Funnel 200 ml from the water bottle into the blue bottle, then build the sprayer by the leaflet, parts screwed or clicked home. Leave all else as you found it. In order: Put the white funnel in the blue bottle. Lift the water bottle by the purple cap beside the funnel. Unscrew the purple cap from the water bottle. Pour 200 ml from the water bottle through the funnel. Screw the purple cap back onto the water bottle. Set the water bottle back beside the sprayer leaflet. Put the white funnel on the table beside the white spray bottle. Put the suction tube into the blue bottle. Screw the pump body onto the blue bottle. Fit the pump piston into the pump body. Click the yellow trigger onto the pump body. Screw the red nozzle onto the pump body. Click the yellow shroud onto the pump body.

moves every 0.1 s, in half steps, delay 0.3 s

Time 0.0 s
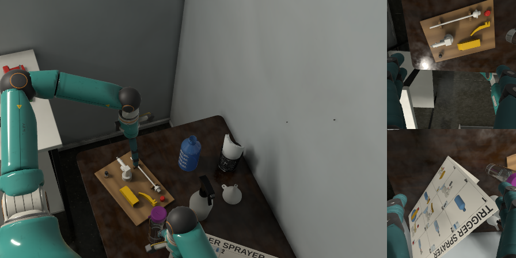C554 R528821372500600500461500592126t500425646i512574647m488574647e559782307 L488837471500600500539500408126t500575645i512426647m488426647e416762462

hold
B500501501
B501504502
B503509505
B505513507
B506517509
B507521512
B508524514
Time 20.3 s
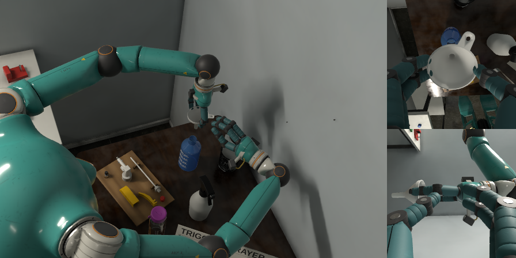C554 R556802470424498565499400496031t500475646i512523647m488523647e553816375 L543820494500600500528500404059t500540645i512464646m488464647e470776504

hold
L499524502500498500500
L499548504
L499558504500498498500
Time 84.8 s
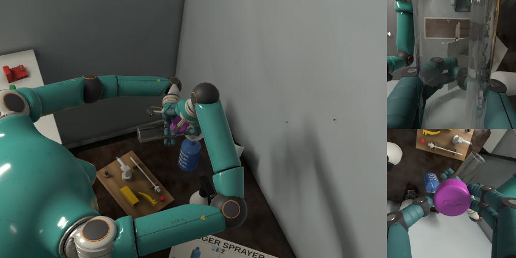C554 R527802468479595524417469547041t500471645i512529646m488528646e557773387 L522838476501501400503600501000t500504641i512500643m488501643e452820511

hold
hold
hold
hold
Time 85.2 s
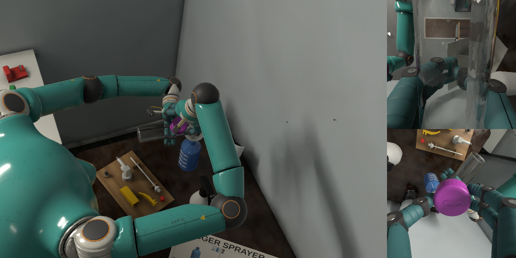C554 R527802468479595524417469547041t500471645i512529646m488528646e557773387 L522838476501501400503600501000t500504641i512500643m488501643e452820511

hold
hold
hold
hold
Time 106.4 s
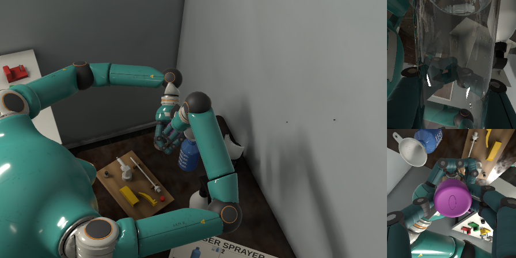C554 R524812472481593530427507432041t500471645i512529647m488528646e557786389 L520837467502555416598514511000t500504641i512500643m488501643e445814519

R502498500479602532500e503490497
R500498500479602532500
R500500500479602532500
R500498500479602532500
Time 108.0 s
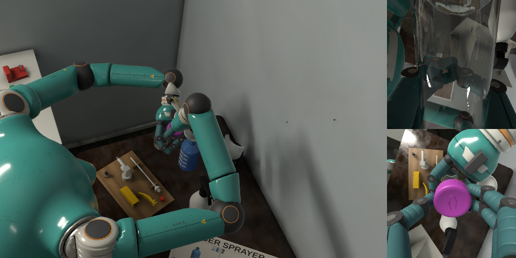C554 R524812472481594530575495565040t500471645i512529647m488529646e557783388 L520837467501555416598514510000t500504641i512500643m488501643e446815519

hold
hold
hold
hold
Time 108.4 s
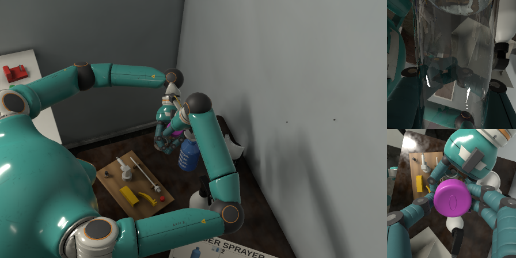C554 R524813472481594530576495565040t500471645i512529647m488528646e557783388 L520837467501554416598515510000t500504641i512500643m488501643e446814519

hold
hold
hold
hold
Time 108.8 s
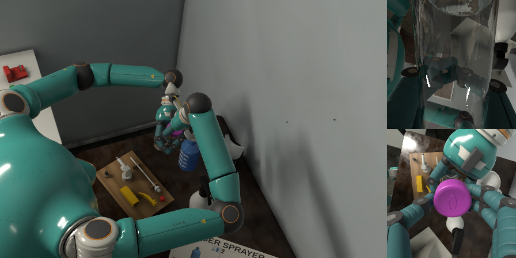C554 R524813472481594530576495565040t500471645i512529647m488528646e557783388 L520837467501554416598514511000t500504641i512500643m488501643e446815519

hold
Lt500488494i500508496m500508496
Lt500499500i500501500m500501500
Lt500501500i500499500m500499500
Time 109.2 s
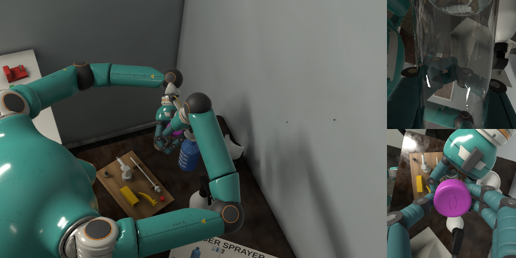C554 R524813472481594530576495565040t500471645i512529647m488528646e557783388 L520837467501554416598514511000t500504641i512500643m488501643e446815519

Lt500502500i500498500m500498500
Lt500502499i500497499m500497499
Lt500508501i500490501m500489501
Lt500522503i500479503m500476503
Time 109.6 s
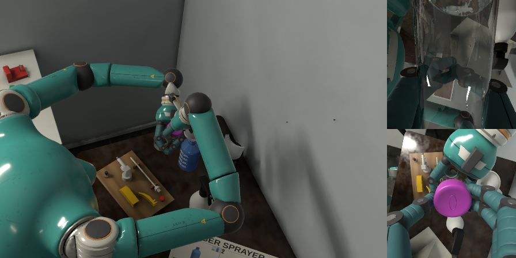C554 R524813472481594530576495565040t500471645i512529647m488528646e557783388 L520837467501554416598514511000t500506642i512498644m488499643e446815519

Lt500535502i500472503m500471503
Lt500533501i500469502m500470502
Lt500526501i500471501m500472501
Lt500512500
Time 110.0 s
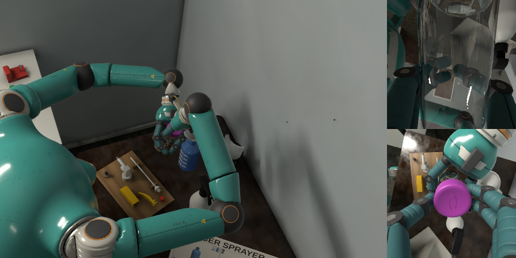C554 R524813472481594530576495565040t500471645i512529647m488528646e557783388 L520837467501554416598514510021t500521644i512484645m488483645e446815519

hold
Lt500501500
hold
Li500499500
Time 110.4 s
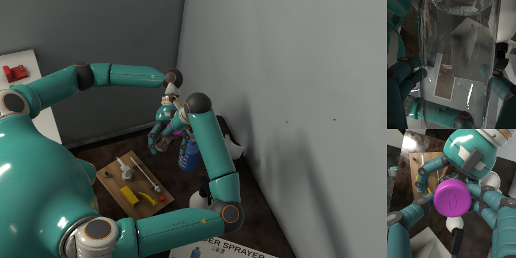C554 R524813472481594530576495565040t500471645i512529647m488528646e557783388 L520837467501554416598514510082t500551645i512453647m488452647e446814519

hold
L499490515i500499500m500499500
L499472541
L500458564t500501500i500498500m500499500
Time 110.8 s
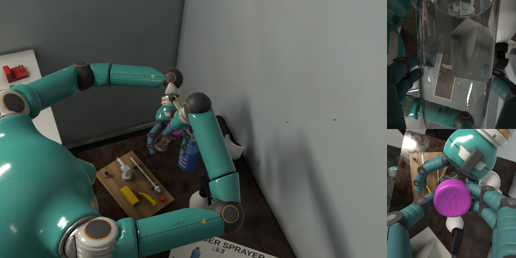C554 R524813472481594530576495565040t500471645i512529647m488529646e557783388 L520837467501554416598514510084t500552645i512451647m488450647e446814519

L500454570m500499500
R501502498501494498500t500531488i500473491m500474492 L498458564m500499500
R504506493503482495500 L498466552m500499500
R507510486504466489500 L498476535
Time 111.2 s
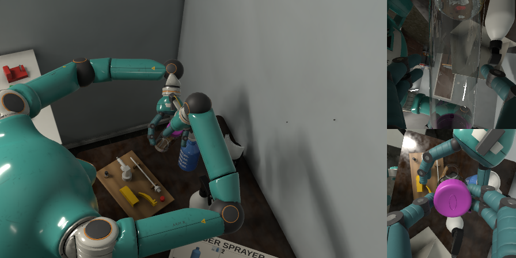C554 R524813472481594530576495565040t500471645i512529647m488529646e557783388 L520831477501554416598514510085t500552645i512449647m488450647e446808521

R509516475508444482500 L501486520
R511522469511428477500 L500494508
R513524468511420475500
R513524466509418475500 L498500500
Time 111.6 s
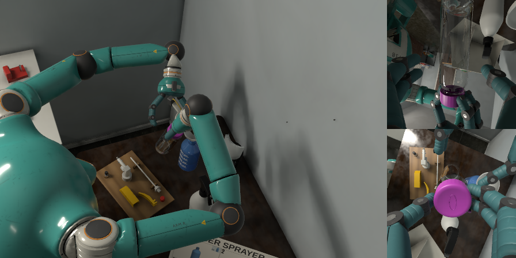C554 R525814470481594528561489578040t500471645i512529647m488528646e558785385 L520824487501554416598514510087t500552645i512449647m488449647e447803522

R510526465509418477500
R507528461509418477500
R505526460507418478500e505504470
R500524457505418478500
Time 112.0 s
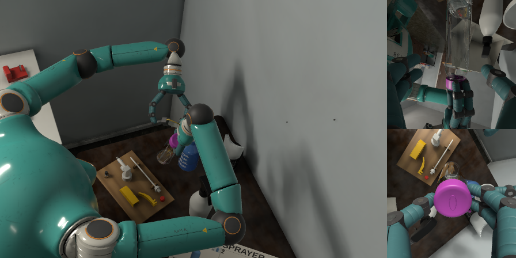C554 R528820462483595524503476597040t500471645i512529647m488528646e559788379 L520824488501554416598514510087t500552645i512449647m488449647e447803522

R497526453503418479500
R495528450503418479500
R492528448502416481500
R490528449500416482500
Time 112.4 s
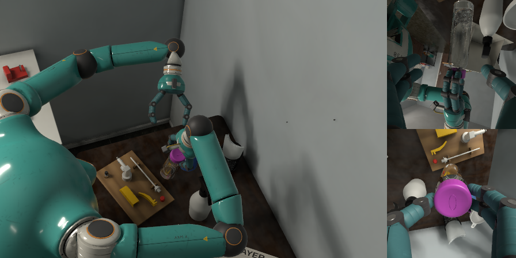C554 R528826453485597519442476578040t500471645i512529647m488528647e560790373 L520824488501554416598514510087t500552645i512449647m488449647e447803522

R486528450500416484500
R484526450501416485500
R480528449499416486500
R478528450497416486500
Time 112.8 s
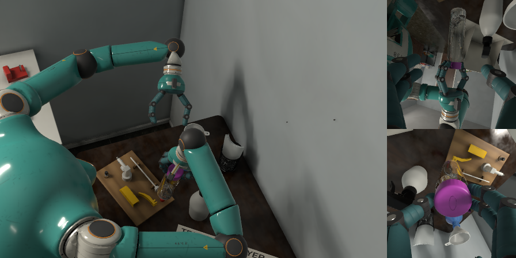C554 R527832441490599512405487527040t500471645i512529647m488528647e560792366 L520824488501554416598514510087t500552645i512449647m488449647e447803522

R476530450495416489500
R474530451493416489500
R475530453494418491500
R478536460496428493500
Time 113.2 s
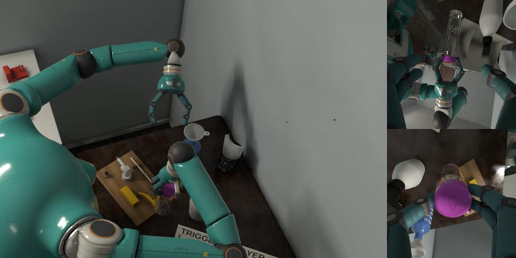C554 R522838430495600506407497464040t500471645i512529647m488528647e560794361 L520824488501554416598514510087t500552645i512449647m488449647e447803522

R485546469496446493500
R489542480497468497500
R494522493498486499500
hold
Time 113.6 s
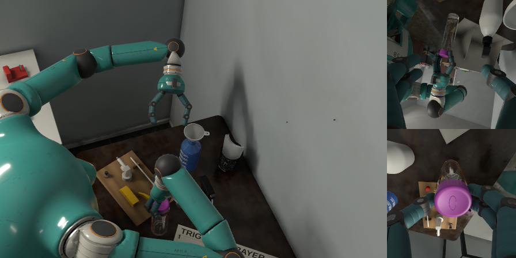C554 R517846420500600501441500419040t500471645i512529647m488528647e559798359 L520824488501554416598514510087t500552645i512449647m488449647e447803522

hold
R500498500
hold
hold
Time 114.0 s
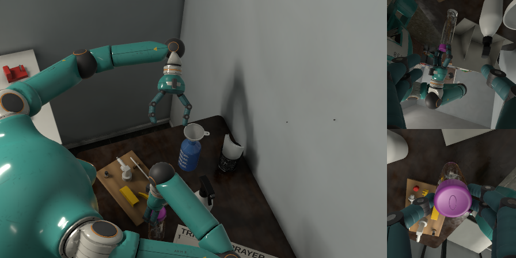C554 R516851419501600499450500413040t500471645i512529647m488528647e559799359 L520824488501554416598514510087t500552645i512449647m488449647e447803522

hold
hold
hold
hold
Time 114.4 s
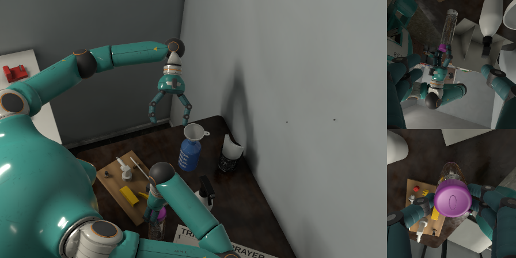C554 R516851419501600499450500414040t500471645i512529647m488528647e559799359 L520824488501554416598514510087t500552645i512449647m488449647e447803522

hold
hold
hold
hold
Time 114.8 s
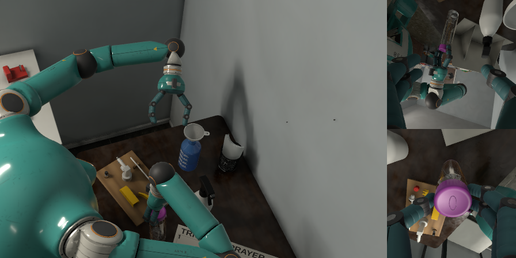C554 R516851419501600499450500414040t500471645i512529647m488528647e559799359 L520824488501554416598514510087t500552645i512449647m488449647e447803522

hold
hold
hold
hold
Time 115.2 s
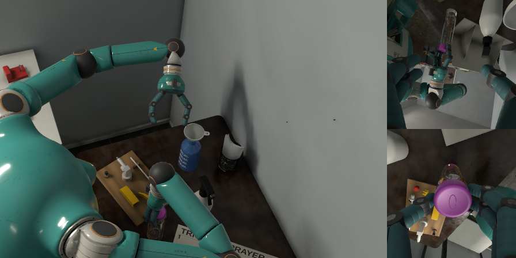C554 R516851419501600499450500414040t500471645i512529647m488528647e559799359 L520824488501554416598514510087t500552645i512449647m488449647e447803522

hold
hold
hold
hold
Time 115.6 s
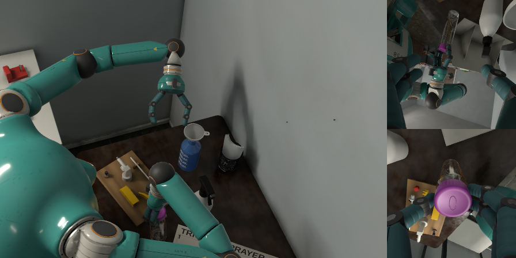C554 R516851419501600499450500414040t500471645i512529647m488528647e559799359 L520824488501554416598514510087t500552645i512449647m488449647e447803522

R500500500
R502506500500500502500
R502512500501500506500
R504512499501500506500
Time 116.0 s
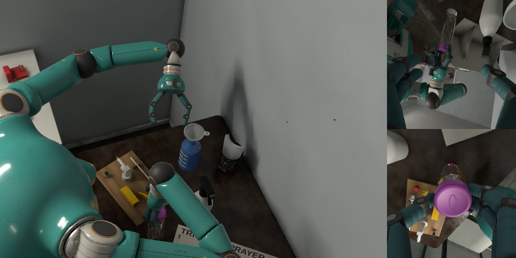C554 R516851419501600499450500414040t500471645i512529647m488528647e559799359 L520824488501554416598514510087t500552645i512449647m488449647e447803522

R504512499501500504500
hold
R500502500500500502500t500524492i500479494m500480494
Rt500508498i500493498m500493498
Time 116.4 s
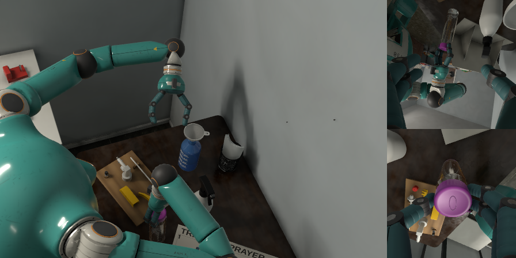C554 R517853419498600500450499414040t500471645i512529647m488528647e559800356 L520824488501554416598514510087t500552645i512449647m488449647e447803522

Rt500499500i500501500m500501500
Rt500498500i500502500m500502500
Rt500497500i500503500m500503500
Rt500497500i500504500m500504500
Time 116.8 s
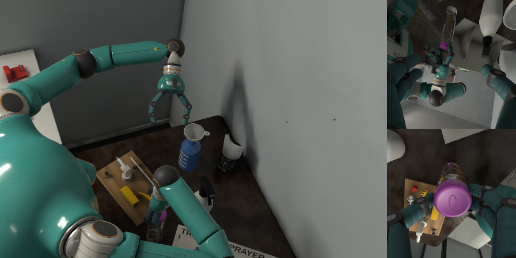C554 R517854419497600500450499414042t500470645i512530647m488529647e559800355 L520824488501554416598514510087t500552645i512449647m488449647e447803522

Rt500488500i500512500m500513500
Rt500483500i500517500m500517500
Ri500513500
hold
